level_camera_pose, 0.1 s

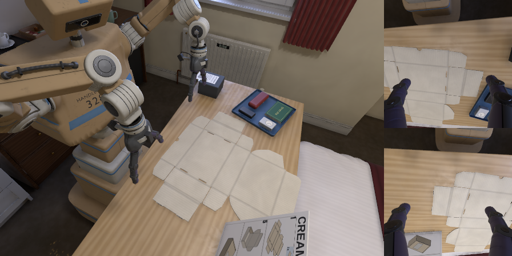R -91 541 368, 15 99 5, 39 -10 91, 126, tips 0 -74 146, 0 74 147. L 62 543 717, 7 99 -14, 42 10 90, 126, tips 0 75 146, 0 -74 147. Base. Camera 736, 5 73 68, 100 -7 0
R477635342515599505539490591126t500500500i500500500 L516636429507599486542510590126t500500500i500500500 B500500500

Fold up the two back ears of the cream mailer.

R479636342517598504540489591126t500503500i500497500 L517637429508599485542511590126t500498500i500503500
